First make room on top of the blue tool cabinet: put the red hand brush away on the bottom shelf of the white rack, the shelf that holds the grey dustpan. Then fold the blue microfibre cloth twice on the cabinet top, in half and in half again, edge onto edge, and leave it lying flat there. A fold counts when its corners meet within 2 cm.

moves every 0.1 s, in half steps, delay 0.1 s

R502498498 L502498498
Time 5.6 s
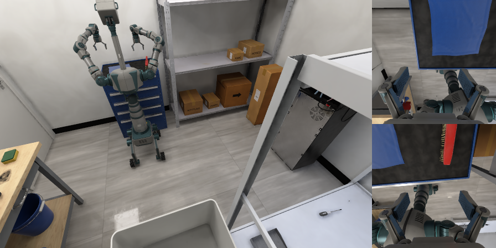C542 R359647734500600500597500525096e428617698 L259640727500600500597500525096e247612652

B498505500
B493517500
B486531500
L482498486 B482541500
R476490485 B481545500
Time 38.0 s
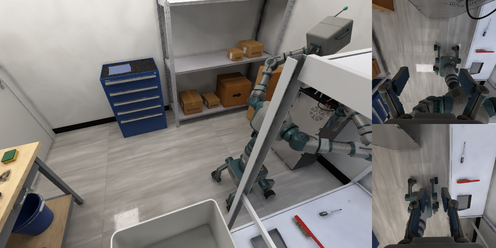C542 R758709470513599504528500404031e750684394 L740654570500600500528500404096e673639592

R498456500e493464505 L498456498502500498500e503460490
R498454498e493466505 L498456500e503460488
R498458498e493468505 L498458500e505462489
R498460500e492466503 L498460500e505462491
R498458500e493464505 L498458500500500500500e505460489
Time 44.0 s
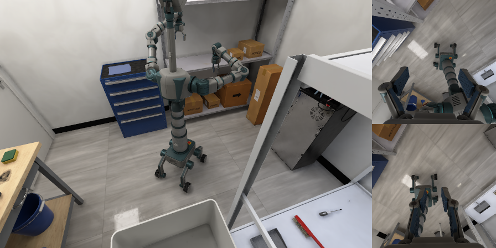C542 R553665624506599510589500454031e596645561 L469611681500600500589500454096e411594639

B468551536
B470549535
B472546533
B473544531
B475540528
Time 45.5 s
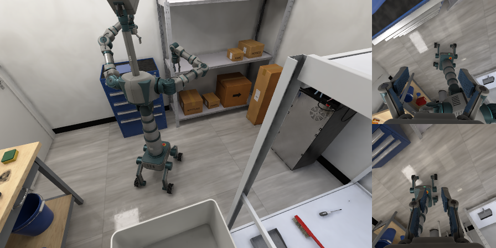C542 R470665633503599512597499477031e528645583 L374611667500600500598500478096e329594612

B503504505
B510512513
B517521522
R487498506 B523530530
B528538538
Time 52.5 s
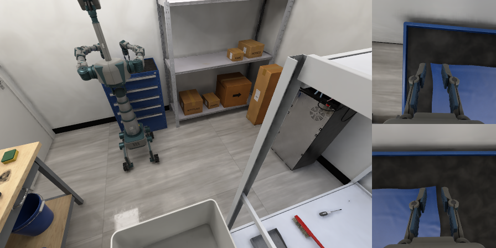C542 R300690789489594532594500534031e367647719 L242690769488594532594500534030e229630672

hold
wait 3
L501494494
R500496496 L501492492
L501494494
hold
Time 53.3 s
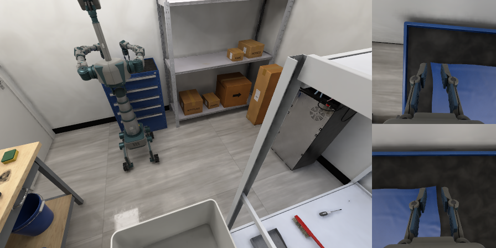C542 R299690789489594532594500534031e367647719 L242690768488594532594500534029e229629672

hold
R500504498 L502504498
R498514498 L502514500
R496526500 L502526500
R494534503 L500534502500500498500
R494536501 L500536500
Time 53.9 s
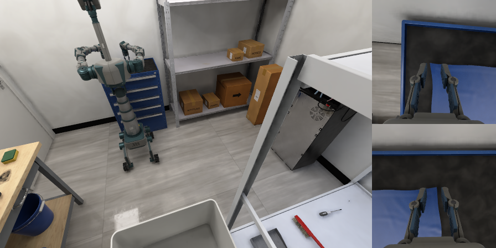C542 R299693789489594532594500534031e366648719 L242693768488594532594500534029e229631673

R496534500 L502534500
R500526498500500502500 L502528498
R502520496 L502520496
R502512496 L502512496
R504508496 L502508496
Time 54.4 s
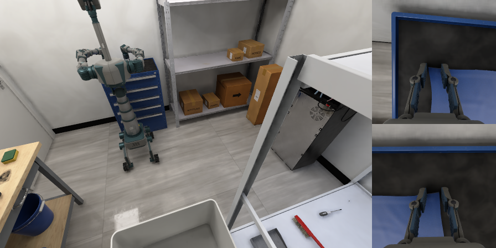C542 R297703790488594532594501534031e365653719 L242702769489594532594499534029e229636674

hold
hold
R502506498500500498497
R500506498 L502504498498500500493
R498504498500500498490 L504504498
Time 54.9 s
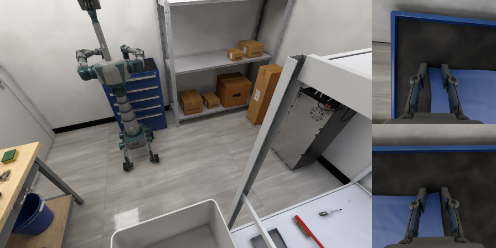C542 R297703790487594533594501534028e365653719 L242703769489594533594499534029e229637674

R500502498500500498490 L506504499498500502488
R500504498 L504504500
R498504496500500498492 L504504500500500502493
R496504496 L506504501
R498502496500500498494 L504502500498500500495
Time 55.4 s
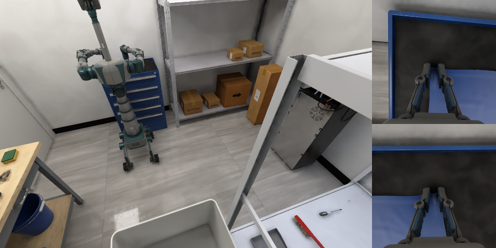C542 R296703789487594532594501534011e364653718 L244703769489594533594499534011e230637675

R496502496500500498495 L506502501498500500495
R496502496 L506502501
L506502499
R497502494 L506502497
R499500492500500500490 L505498495500500500490
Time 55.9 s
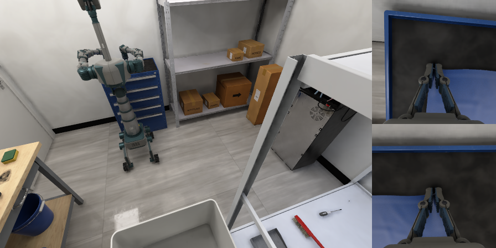C542 R295703789488594532594500534005e362653718 L245703770489594532594499534004e232637675

R503492490 L505490491502500502500
R508476479502500502500 L506474481e493476491
R512458468504500502500 L511456471504500502500
R518444462504500502500 L514442462506500501500
R519442459504500502500 L513442460504500502500
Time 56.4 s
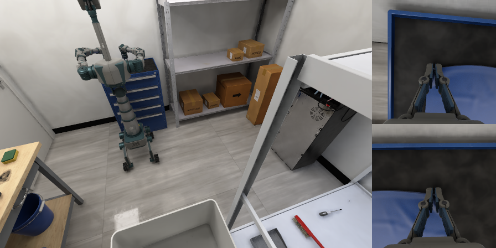C542 R296697784487593535594500534004e371649719 L247697766488593535594499534003e227628671

R514452468504500502500 L509454471502500502500
R510470479502500502500 L506472481
R505484489 L503486490500500500500
L502494496
hold
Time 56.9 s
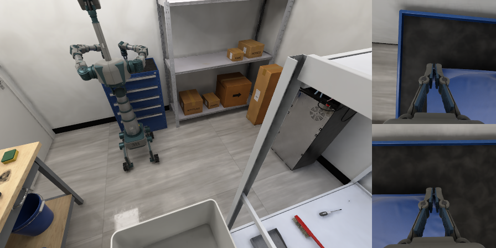C542 R299688779486592538594500534004e377646720 L249688760487592537594499534003e224623667

hold
hold
R505492487 L503492490502498502500
R507488477504500502500 L508488479504498502500
R514482464506500501500 L512482464506500503500
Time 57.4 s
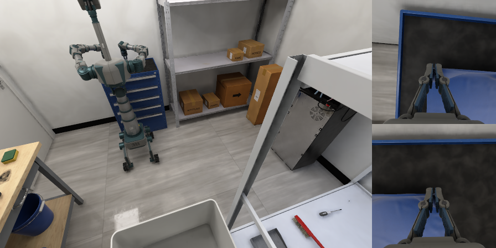C542 R299687777486591539594500534004e379646720 L250687759486591539594499535003e223621666

R522476451508500503500 L516476452509500505500
R525474441508498503500 L520474443509500505500e486464469
R527476438508498503500 L521476439509500505500e488464467
R527486436511500505500 L521486439511500505500e487474471
R527498436513500505500 L519500439513500505500e489478475
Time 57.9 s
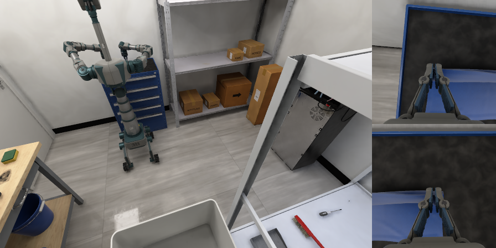C542 R306682761482586548594500534004e393644718 L255682744483586548594500534003e218611656

R527512436513500505500 L519510439513500505500e492484481
R527520438513500505500 L519520439513500507500
R525528441513500505500 L520528443513498507500
R524532445513502505500 L518532446513498505500
R522536449513502505500 L514534452513500505500
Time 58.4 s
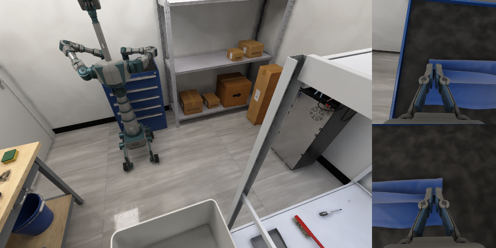C542 R312688746479579557594500535004e403647716 L259688730479579558594500535003e216608652

R519536455512500503500 L513536458511500507500e492528515
R514526468508500501500 L508528469507500505500e490534515
R510516479504500502500 L504516479506500503500e491528511
R505506489 L501506490e495516507
R502500496502500500500
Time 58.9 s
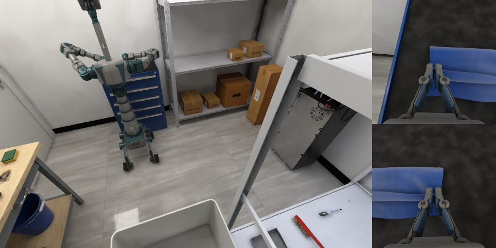C542 R316695737476573564594501534004e408653715 L262695722477573565594500534003e213615654

hold
R502498500
hold
hold
R500496500500500498513 L498496498500500500514
hold
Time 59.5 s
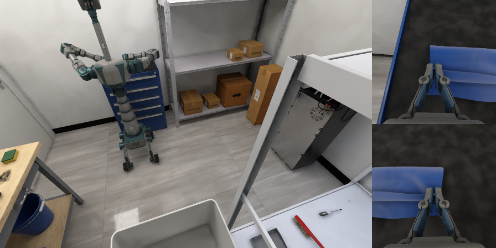C542 R316695737476573564594500535005e408653715 L262695722477573565594500534003e213615654

R500496498500500500500
hold
R500496498500500500510 L500496498500500500510
hold
R502492498500500500505 L500492496498500502505
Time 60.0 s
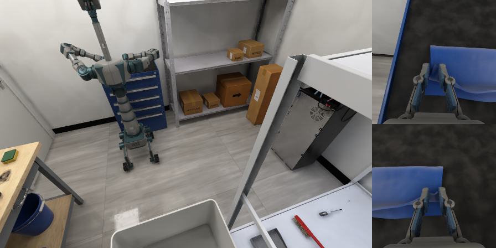C542 R316695738476573564594500535027e408653715 L262695722477573565594500534028e213615654

R501478494 L501478494
R501464490 L501464490500500500505
R494456485496500496500 L491454479496500496500
R486454484489500495500 L478450470489500495510
R474464485481502492500 L458458465481498492500
